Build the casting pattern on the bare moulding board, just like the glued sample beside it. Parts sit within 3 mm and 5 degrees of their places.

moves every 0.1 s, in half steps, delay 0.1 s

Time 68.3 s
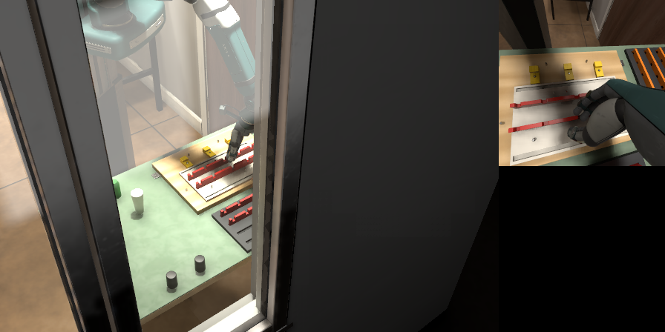C541 R489792597465581453514554583021t515529624i524565625m506565625e464663624

R528500466474568483500
R528500466477568480500
R527500467480568480500
R527498467483568477500
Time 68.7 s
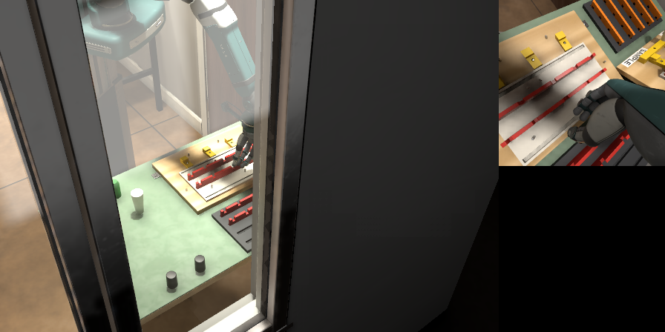C541 R494792591455579459553561559021t515529624i524565625m506565625e462662623

R527498467484568476500
R527498467487568473500
R527498467490568473500
R525498466493568470500
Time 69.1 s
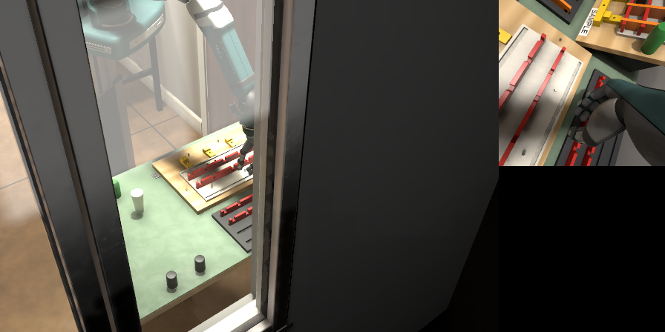C541 R500792584452584475583552518021t515529624i524565625m506565625e460661621

R525498466494566469500
R524498467497566466500
R522498469498566465500
R521498467500564463500
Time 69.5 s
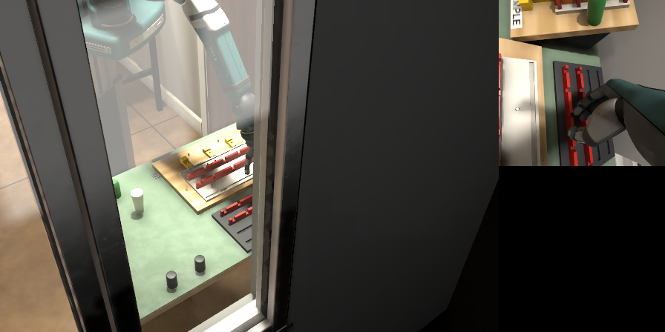C541 R507792577468595496590529466021t515529624i524565625m506565625e458661617

R520500469501562459500
R520506469503562458500
R517512469505558458500
R514526474505544466500
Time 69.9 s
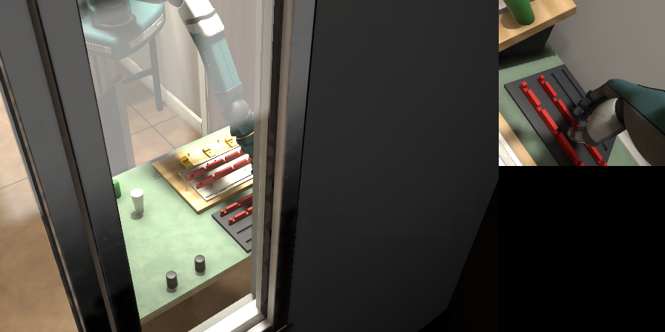C541 R512793571498600507571506430021t515529624i524565625m506565625e456663615

R510536484504530476500
R506526491503516486500
hold
R499500499
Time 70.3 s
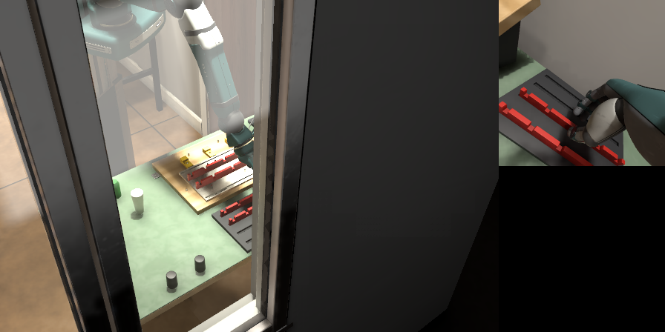C541 R514798569511599509560500420021t515529624i524565625m506565625e457669613

hold
hold
hold
R504512493
R511526486
